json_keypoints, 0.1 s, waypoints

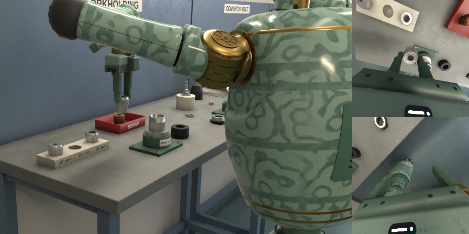R 396 -261 266, 0 0 -100, 0 -100 0, 110. L 434 296 166, 1 0 -100, 55 -84 1, 39. Base. Camera -648 779 422, 82 -51 -26, -51 -86 4
{"right": {"points": [396.7, -260.5, 386.1, 396.5, -195.6, 266.0, 396.5, -325.6, 266.2]}, "left": {"points": [433.4, 296.7, 285.9, 450.1, 271.9, 166.1, 418.0, 321.0, 165.8]}, "base": [0.0, 0.0, 0.000]}

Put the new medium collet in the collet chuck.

{"right": {"points": [396.6, -261.1, 386.3, 396.5, -196.2, 266.3, 396.6, -326.2, 266.3]}, "left": {"points": [423.0, 205.7, 285.1, 428.1, 197.0, 165.1, 417.2, 213.7, 165.1]}, "base": [0.0, -0.3, 0.000]}
